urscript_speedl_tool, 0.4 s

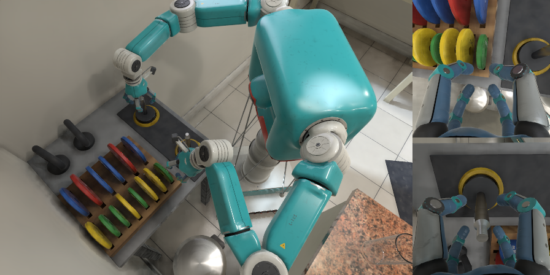R -240 815 593, 0 100 0, 6 0 -100, 59, tips 0 -36 123, 38 0 123, 0 36 123, -36 0 123. L -76 764 299, -52 84 15, -6 -21 98, 35, tips 0 24 123, 24 0 123, 0 -24 123, -24 0 123. Base. Camera 1670, 2 88 47, 100 -2 0

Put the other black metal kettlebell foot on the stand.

speedl(in_tool([0.002, -0.003, 0.000, 0.00, 0.00, 0.00]), a=5) # right
rq_move(148) # right
set_thumb([0.000, 0.013, 0.000]) # right
set_index([-0.011, 0.000, 0.000]) # right
set_middle([0.000, -0.013, -0.001]) # right
set_ring([0.013, 0.000, 0.000]) # right
speedl(in_tool([0.000, 0.000, 0.000, 0.00, 0.00, 0.00]), a=5) # left
rq_move(183) # left
set_thumb([0.000, 0.000, 0.000]) # left
set_index([0.000, 0.000, 0.000]) # left
set_middle([0.000, 0.000, 0.000]) # left
set_ring([0.000, 0.000, 0.000]) # left
set_base([0.000, 0.000, 0.000])
